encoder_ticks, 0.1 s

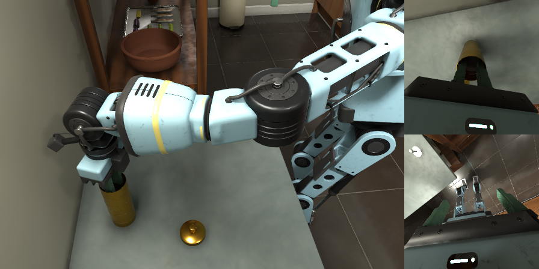R joints 102 30 -72 130 103 -104 102, 284 -95 316, 0 0 -100, 0 -100 0, 110. L joints 86 53 -79 49 84 -84 -5, 533 558 134, 0 0 -100, 0 -100 0, 23. Torso joints 506. Base. Camera 242 900 711, 18 -67 -72, -96 -27 0
3208,2384,1231,3527,3224,870,3211,110,3025,2654,1150,2603,3002,1096,1992,23,506,0,0,2048

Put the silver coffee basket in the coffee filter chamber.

3207,2384,1231,3527,3224,870,3211,110,3025,2654,1150,2603,3002,1095,1991,14,506,0,0,2048
